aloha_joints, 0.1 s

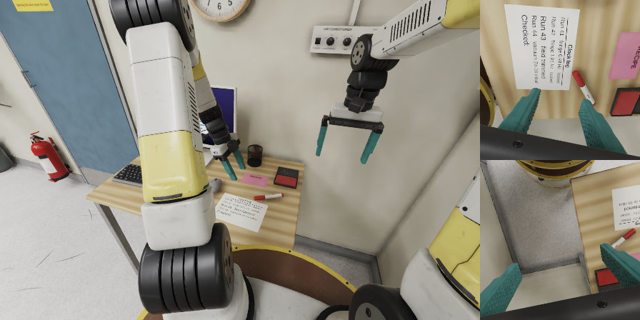R joints -14 11 0 108 -10 64 19, 505 -89 348, 0 0 -100, 0 100 0, 110. L joints 20 26 0 112 19 45 43, 532 236 181, 4 -37 -93, 97 -20 13, 56. Camera -52 29 674, 77 26 -58, 32 -95 0
[0.351, 0.451, -0.008, 1.961, 0.324, 0.790, 0.744, 0.51, -0.241, 0.186, 0.006, 1.880, -0.175, 1.120, 0.327, 1.00]

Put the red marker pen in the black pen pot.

[0.329, 0.481, -0.005, 1.981, 0.407, 0.718, 0.840, 0.51, -0.242, 0.186, 0.006, 1.880, -0.174, 1.120, 0.327, 1.00]
